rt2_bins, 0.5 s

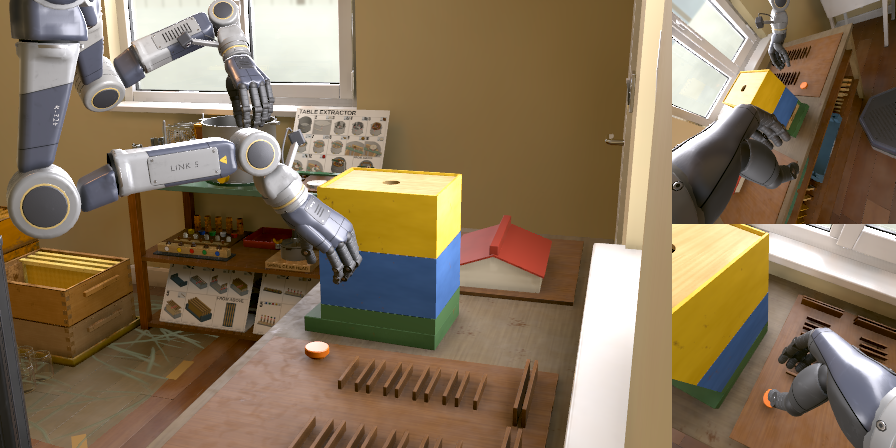R 459 -136 182, 8 45 -89, 83 -53 -19, 40, tips 15 19 124, 21 74 126, 4 74 125, -13 75 121, -27 77 109. L 401 314 349, 0 -1 -100, -23 97 -1, 33, tips 15 -23 125, 21 -71 125, 4 -71 125, -12 -71 121, -27 -73 109. Base. Camera 159 -1316 605, 25 93 -28, 96 -26 -2

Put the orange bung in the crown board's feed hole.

0 118 134 108 92 127 179 148 128 128 128 128 128 128 128 128 128 128 128 128 128 128 128 128 128 128 128 128 128 168 128 128 128 128 128 128 128 128 128 128 128 128 128 128 128 128 128 128
